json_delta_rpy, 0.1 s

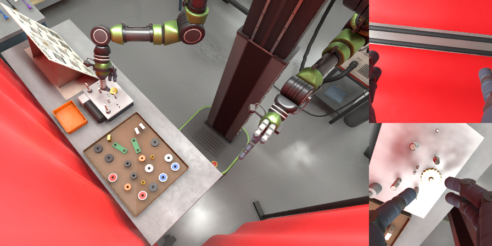R 425 -430 963, -2 1 -100, -86 -51 1, 38, tips 0 -28 145, 12 27 147, -12 27 147. L 360 215 1216, 100 0 7, 7 0 -100, 126, tips 0 75 145, 12 -74 147, -12 -74 147. Base. Camera 696 190 1857, -36 -24 -90, -67 74 7

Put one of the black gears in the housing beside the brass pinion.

{"right": {"position": {"x": -0.6, "y": 0.7, "z": -0.1}}, "left": {"position": {"x": -0.2, "y": -0.4, "z": 0.1}}, "base": {"forward": 1.2, "left": -1.1, "turn_left": 0.0}}
